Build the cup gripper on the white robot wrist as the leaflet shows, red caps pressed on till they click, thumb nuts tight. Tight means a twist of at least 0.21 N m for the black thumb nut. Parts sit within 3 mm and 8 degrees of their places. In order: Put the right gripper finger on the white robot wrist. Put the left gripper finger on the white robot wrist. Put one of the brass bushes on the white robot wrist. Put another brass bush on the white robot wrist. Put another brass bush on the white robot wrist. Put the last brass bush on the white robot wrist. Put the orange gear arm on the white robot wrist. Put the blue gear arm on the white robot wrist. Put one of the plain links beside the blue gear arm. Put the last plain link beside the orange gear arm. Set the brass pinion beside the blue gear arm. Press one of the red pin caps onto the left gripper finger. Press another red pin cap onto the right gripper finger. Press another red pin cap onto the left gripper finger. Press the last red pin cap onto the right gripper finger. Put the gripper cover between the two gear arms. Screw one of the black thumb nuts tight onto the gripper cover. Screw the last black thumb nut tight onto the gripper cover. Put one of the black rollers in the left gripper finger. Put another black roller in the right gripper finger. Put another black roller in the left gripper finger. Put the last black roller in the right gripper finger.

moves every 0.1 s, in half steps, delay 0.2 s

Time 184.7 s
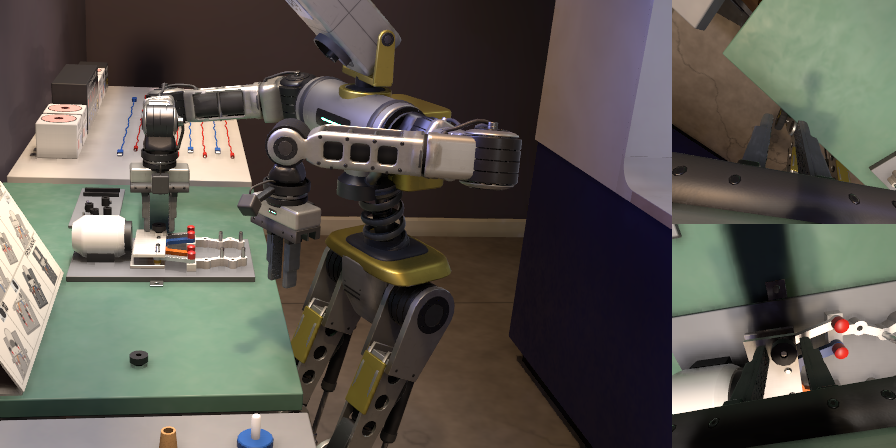C519 R422650659500600500594500533036e413604730 L487632561500600500434500576026e559577557

R500500502500384498500
R500500502500384498500
R500500500500384500500
R500500500500384502500
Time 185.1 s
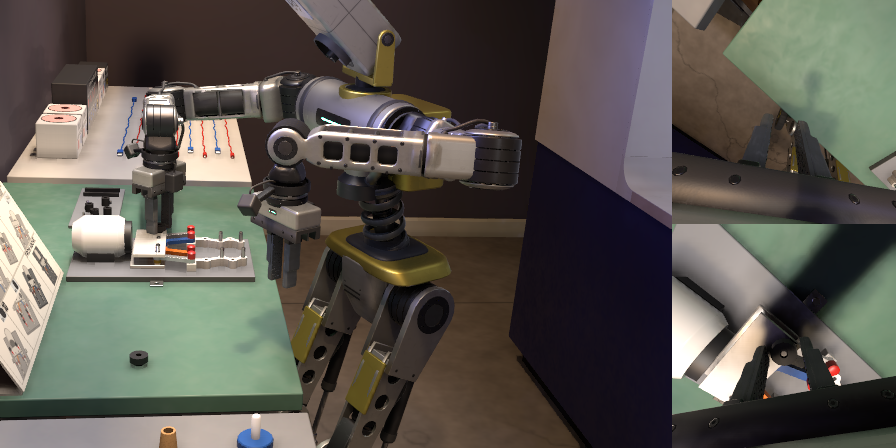C519 R422650659500600500534500594036e413603730 L487632561500600500434500576026e559577557

R500498498500386500500
R500500500500386500500
R500500500500384500500e498486498
R500500500500384500500
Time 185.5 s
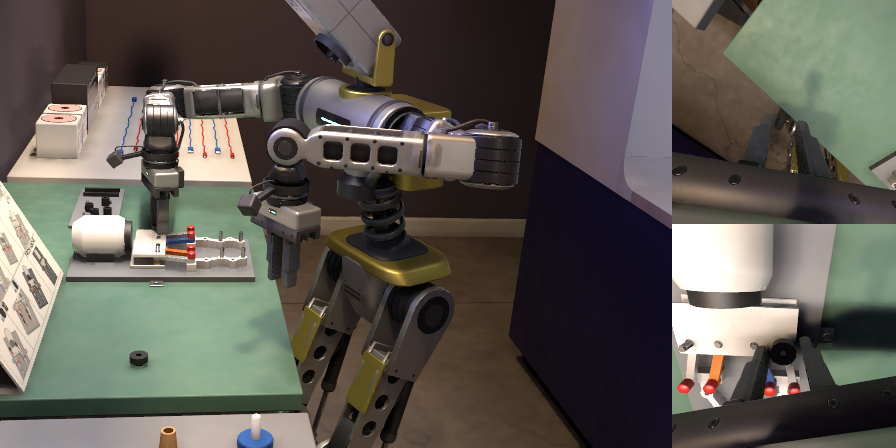C519 R422650659500600500449500586036e413602730 L487632561500600500434500576026e559577557

R500500500500392500500
R500500500500434500500
R500500500500478500500
hold
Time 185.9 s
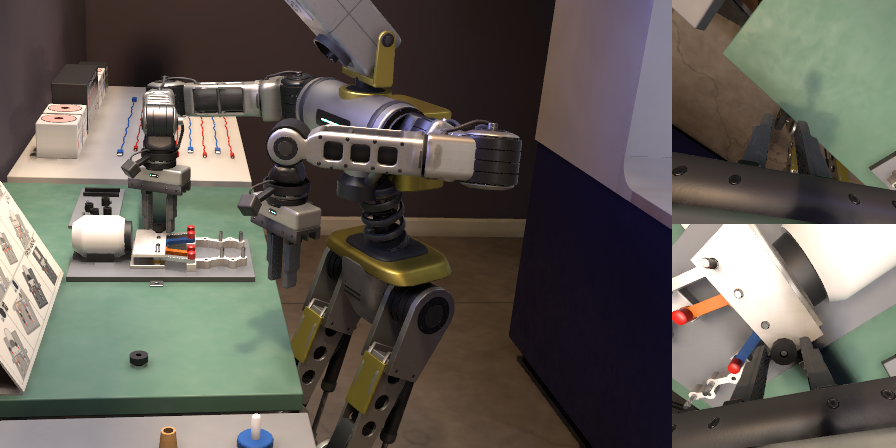C519 R422650659500600500401500516036e413600730 L487632561500600500434500576026e559577557

R500500500
R500500500500508500479
R500500500500548500500
R500500500500590500500
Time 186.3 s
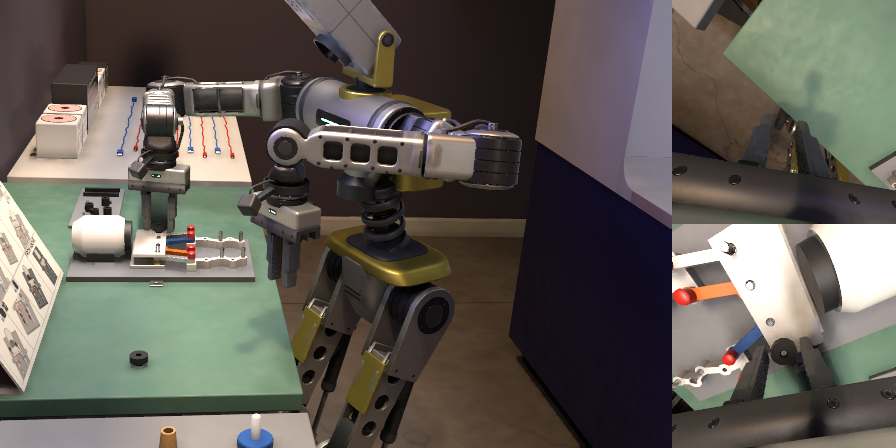C519 R422650659500600500400500507036e413600730 L487632561500600500434500576026e559577557

R500500500500606500500
R498500500500610500500
R498500500500612500500
R498500500500612500500
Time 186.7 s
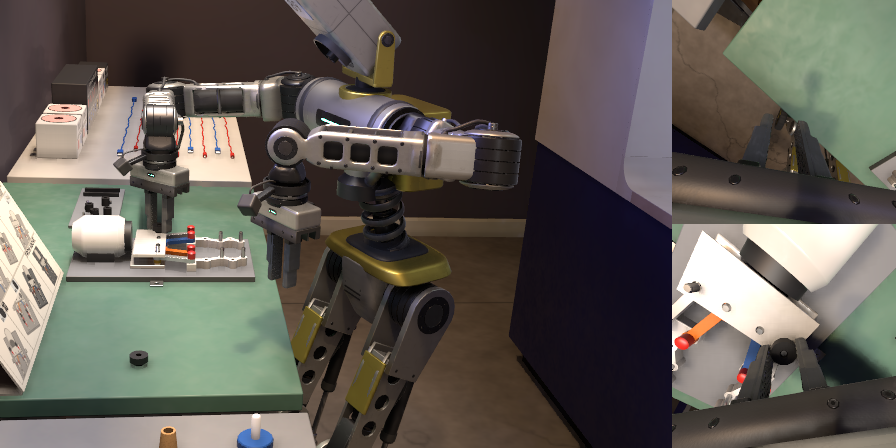C519 R422650659500600500419500559027e413601730 L487632561500600500434500576026e559577557

R498500500500610500500
R498500500500610500500
R498500500500612500500
R498500502500612500500e500498500
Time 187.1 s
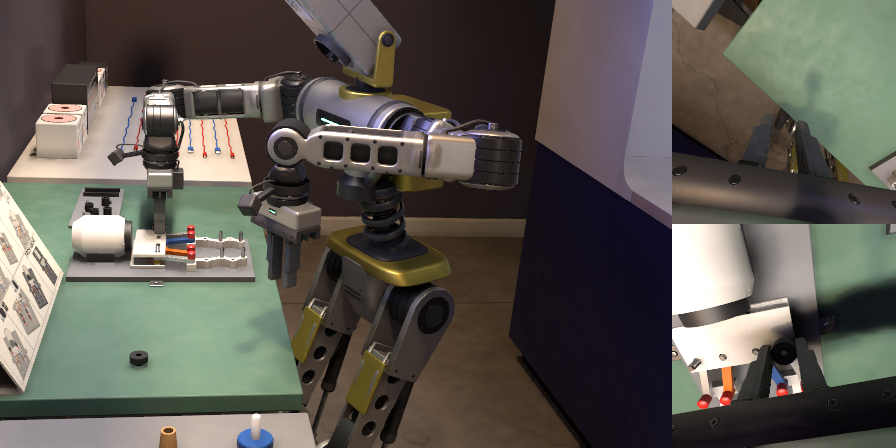C519 R422650659500600500491500600027e413603730 L487632561500600500434500576026e559577557

R498500502500610500500
R498500502500610500500
R498500502500610500500
R498500502500610500500
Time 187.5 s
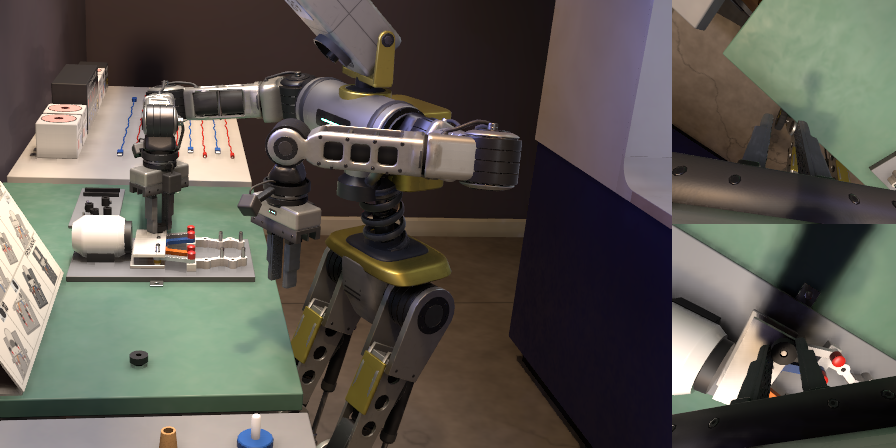C519 R422650659500600500569500572027e413603730 L487632561500600500434500576026e559577557

R500500502500612500500
R500500502500612500500
R500500502500610500500
R500500502500610500500
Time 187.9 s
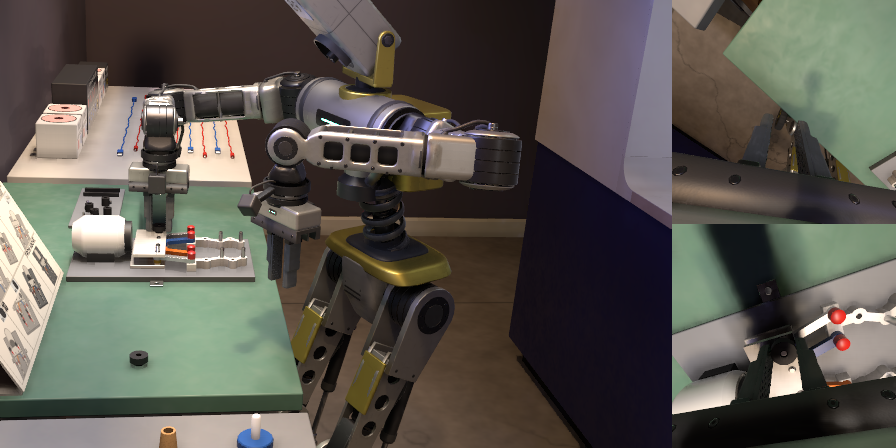C519 R422651659500600500600500496027e413605730 L487632561500600500434500576026e559577557

R500500502500610500500
R500500502500612500500
R500500502500612500500
R500500502500604500500e500498500
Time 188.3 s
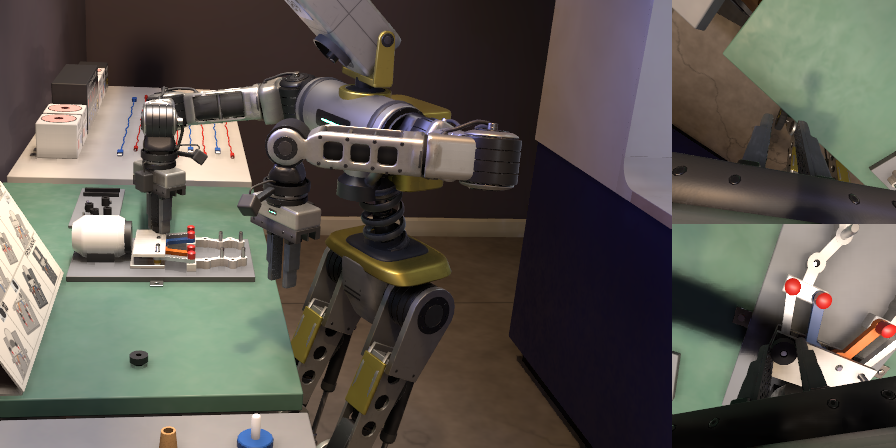C519 R422651659500600500563500422027e414607730 L487632561500600500434500576026e559577557

R500500500500564500500
R500500500500522500500
hold
hold
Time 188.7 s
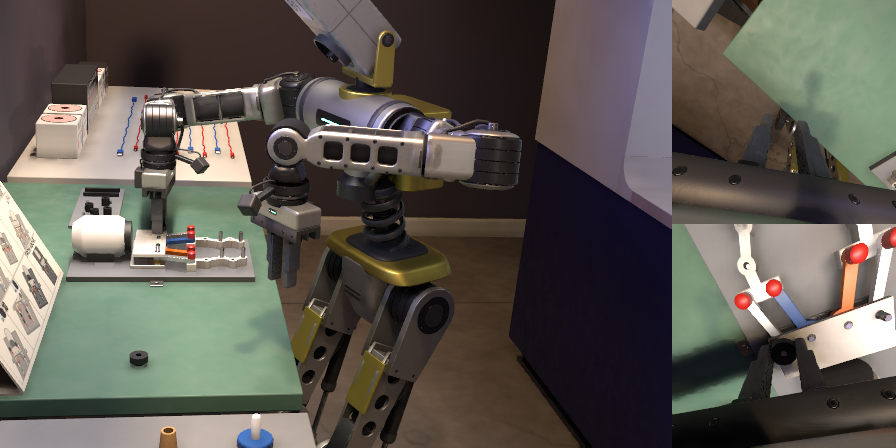C519 R422651659500600500499500400025e414607730 L487632561500600500434500576026e559577557

R500500500500550500500
R500500500500592500500
R500500500500568500500
R500500500500526500500
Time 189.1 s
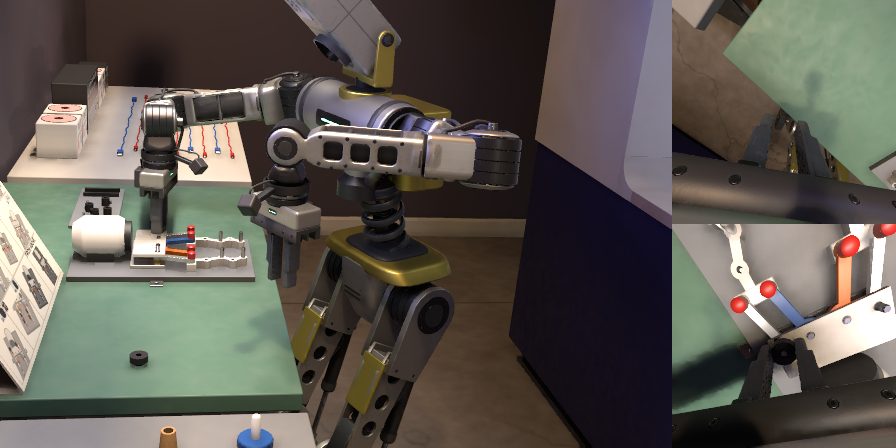C519 R422651659500600500483500401025e414607730 L487632561500600500434500576026e559577557

hold
hold
R500500500500504500514 L500500500500500500515
R500500500500504500510
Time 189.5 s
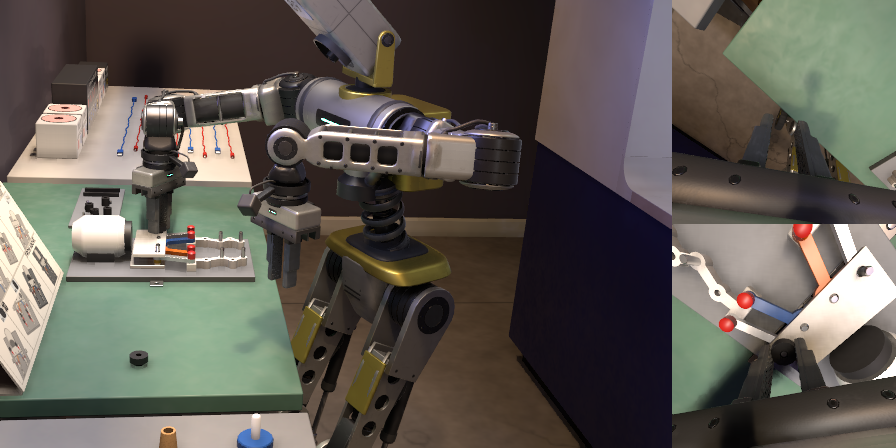C519 R422651659500600500456500410025e414608729 L487632561500600500434500576026e559577557

hold
hold
R500492500 L489502496
R500478500 L467508490
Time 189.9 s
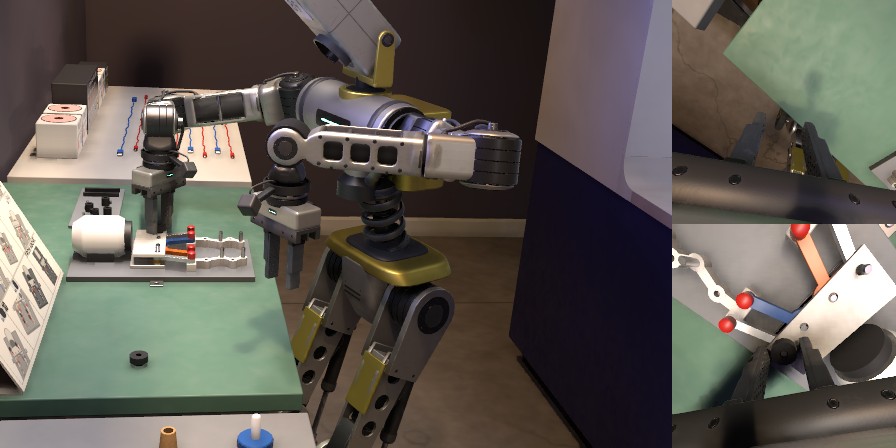C519 R422651659500600500455500411035e414608730 L487632561500600500434500576041e559577557

R498466502500494500500 L442514483
R495456505500484500500e494460501 L419518475
R482448519500472500500e495448517 L404522470e402488505
R465442536500462500500e499444538 L394524469e390492513
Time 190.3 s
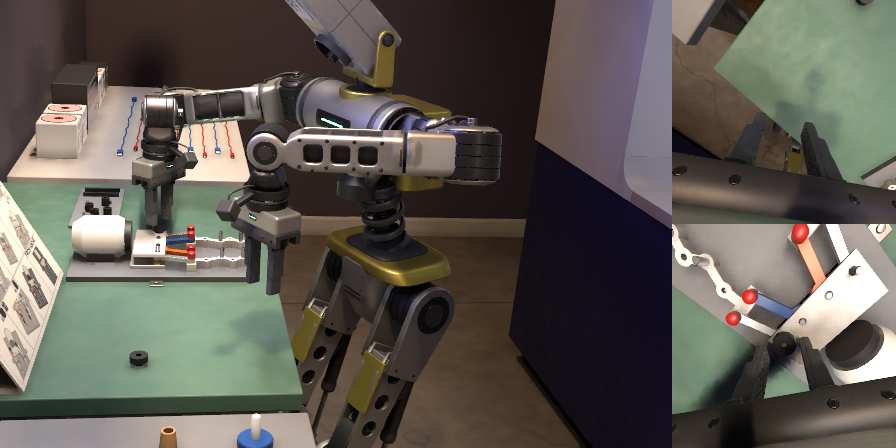C519 R422645659500600500458500409035e413606729 L478634558500600500434500576041e552576557

R447450555500454500500e506454554 L388526468
R435466569500450500500 L386530465
R427480576500448498500 L394538469
R427492580502448500500 L409554473
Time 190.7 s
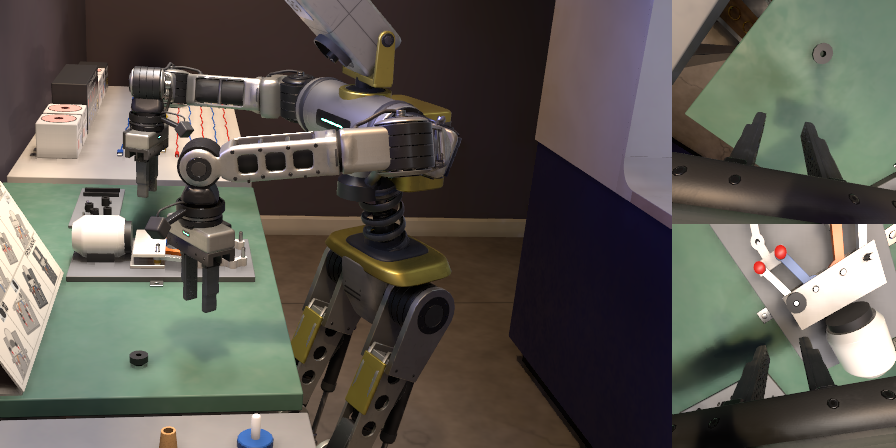C519 R413634669499600500487500401035e413595737 L454640551501600501434500576041e528575559

R429498577502450500500 L435562480
R435500569500454500500 L466560488
R447500557500462500500 L487542494
R460500544500476502500 L497518495
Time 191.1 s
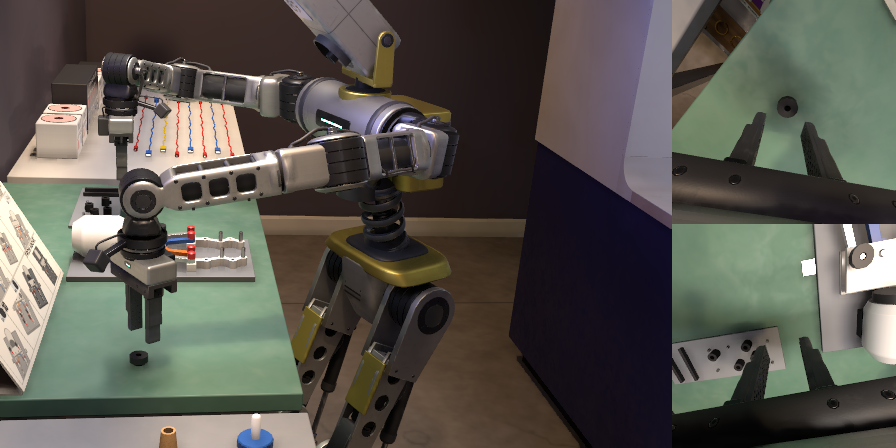C519 R396632686500600500525500403035e418594751 L437652546501600501434500576041e505585568

R475500528500488502500
R490500512
R498500502502498500500 L500500500
hold
